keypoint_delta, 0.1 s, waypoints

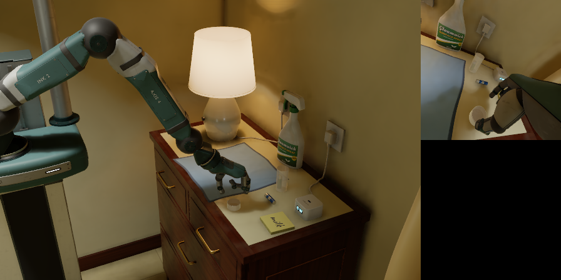R 68 765 1101, 8 98 16, 99 -6 -10, 37, tips 15 11 124, 15 83 125, 7 44 74. Camera 828, 0 47 88, 100 1 0

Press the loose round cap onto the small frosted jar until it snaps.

R507540501490497497482503498t500500500i500501500m500500500
